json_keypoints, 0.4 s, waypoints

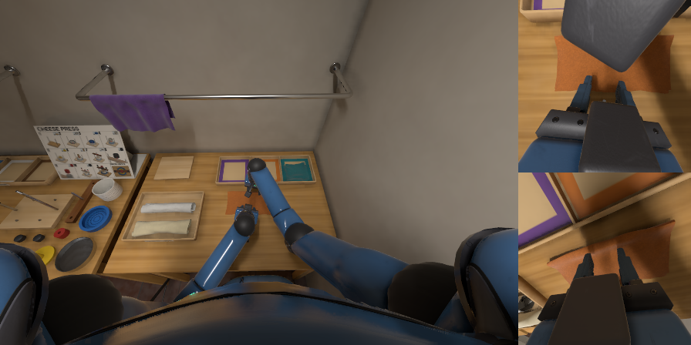R 564 8 48, 7 6 -100, -21 -97 -7, 46. L 458 41 52, 63 -1 -78, -18 -98 -13, 46. Base. Camera 104 -2 832, 59 -2 -80, -3 -100 0
{"right": {"points": [554.5, 0.6, 167.0, 570.5, 39.7, 50.0, 556.6, -24.1, 45.1]}, "left": {"points": [382.7, 42.3, 145.8, 452.2, 9.0, 48.2, 463.7, 73.0, 56.5]}, "base": [0.0, 0.0, 0.000]}

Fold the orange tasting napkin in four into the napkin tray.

{"right": {"points": [568.8, 17.3, 151.5, 571.1, 52.1, 31.6, 567.4, -17.3, 31.5]}, "left": {"points": [395.8, 26.4, 130.2, 468.0, -11.5, 35.6, 471.6, 57.9, 36.0]}, "base": [0.1, 0.0, 0.000]}
